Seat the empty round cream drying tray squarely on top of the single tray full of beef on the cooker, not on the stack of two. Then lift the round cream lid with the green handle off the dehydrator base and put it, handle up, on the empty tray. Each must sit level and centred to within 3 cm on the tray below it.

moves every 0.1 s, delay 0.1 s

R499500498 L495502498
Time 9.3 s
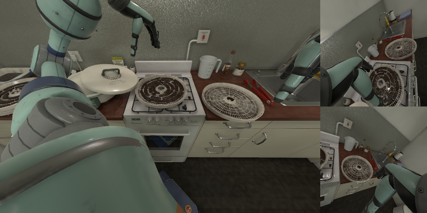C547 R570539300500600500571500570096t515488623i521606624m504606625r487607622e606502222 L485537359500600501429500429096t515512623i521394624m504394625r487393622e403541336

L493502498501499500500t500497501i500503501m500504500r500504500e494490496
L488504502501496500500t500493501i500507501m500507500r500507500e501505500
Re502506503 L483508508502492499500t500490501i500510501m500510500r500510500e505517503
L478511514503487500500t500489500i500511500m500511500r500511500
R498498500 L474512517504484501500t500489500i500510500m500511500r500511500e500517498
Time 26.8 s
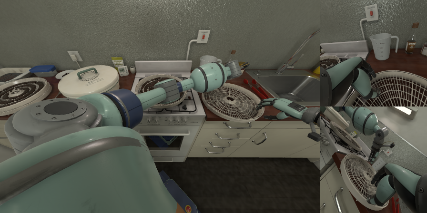C547 R625604336499589545455459579033t515522624i521571626m504571625r488571622e611528229 L589603396536591518545500411033t515477624i521429626m504429625r487428622e502570336

R498506498
R498514497
R498520497
R500521497
R499519497
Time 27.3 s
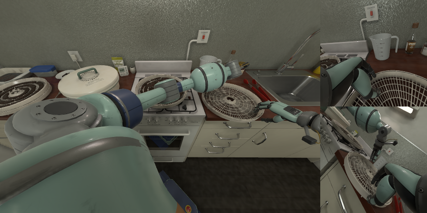C547 R625610336499589545455459579033t515522624i521571626m504571625r488571622e611532229 L589603396536591518545500411033t515477624i521429626m504429625r487428622e502570336

R497514497
R497507498
hold
hold
R499499497500500500500
hold
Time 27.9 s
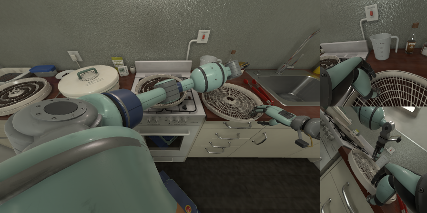C547 R625616336498589545455459579033t515522624i521571626m504571625r488571622e611538230 L589603396536591518545500411033t515477624i521429626m504429625r487428622e502570336

hold
Rt500502500i500498500m500499500r500498500
Rt500505500i500494500m500495500r500495500
Rt500505500r500495500
Rt500505500i500494500m500495500r500495500
Rt500505500i500494500m500495500r500495500
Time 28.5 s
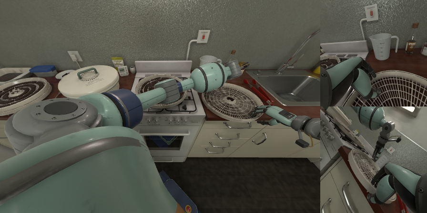C547 R625616336498589545455459579024t515527624i521565626m504566625r488567622e611538230 L589603396536591518545500411033t515477624i521429626m504429625r487428622e502570336

Rt500504500i500494500m500495500r500495500
Rt500504500i500494500m500495500r500495500
Rt500504500m500495500r500495500
Rt500505500i500499499m500495500r500495500
R498500497t500505500m500495500r500495500
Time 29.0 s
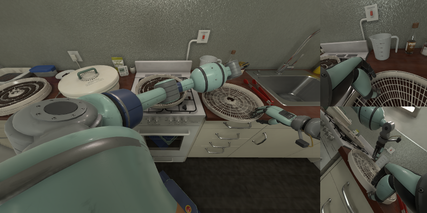C547 R625615336498589545455459579011t515533625i521559626m504559625r488559622e611538230 L589603396536591518545500411033t515477624i521429626m504429625r487428622e502570336

R498500496t499500500m500495500r500494500
R498499492t500508498i500495499m500498499r500498499
R498499485t503525490i499486495m500494496r501495498
R499500478t505540480i499479491m501491494r501493497
R499500474t506542475i499476488m501488493r501493497
